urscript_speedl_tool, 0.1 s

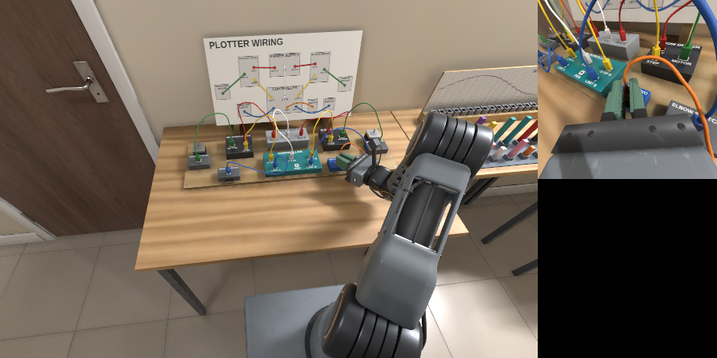R 238 630 581, -65 20 73, 75 -1 67, 11. Base. Head -7 52. Camera 692, 0 78 62, 100 0 0

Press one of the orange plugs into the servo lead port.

speedl(in_tool([0.000, 0.000, 0.000, 0.00, 0.00, 0.00]), a=5)
rq_move(190)
set_base([0.000, 0.000, 0.00])
set_head([0.00, 0.00])
